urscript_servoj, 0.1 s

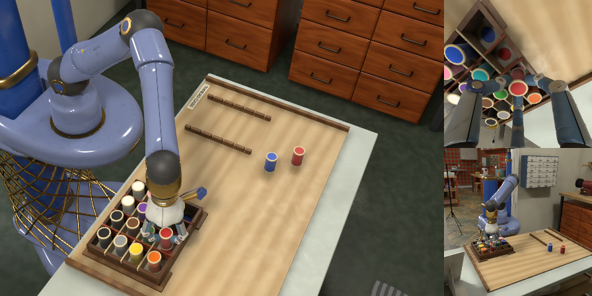R joints -7 42 -53 93 37 63 12, 494 -235 90, 0 0 -100, 37 -93 0, 27, tips 0 -21 146, 19 11 146, -19 11 146. Torso joints 467. Base. Camera 849 -806 1172, -25 61 -75, 90 43 6
servoj([-0.1287, 0.7412, -0.9273, 1.6282, 0.6511, 1.1062, 0.2128])
rq_move(206)
set_thumb([0.000, -0.021, 0.146])
set_index([0.019, 0.011, 0.146])
set_middle([-0.019, 0.011, 0.146])
set_torso([0.467])
set_base([0.000, 0.000, 0.0000])

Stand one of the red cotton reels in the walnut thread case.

servoj([-0.1207, 0.7583, -0.9064, 1.6509, 0.6699, 1.0646, 0.1987])
rq_move(233)
set_thumb([0.000, -0.006, 0.139])
set_index([0.000, 0.000, 0.136])
set_middle([-0.001, 0.000, 0.136])
set_base([0.000, 0.000, 0.0002])
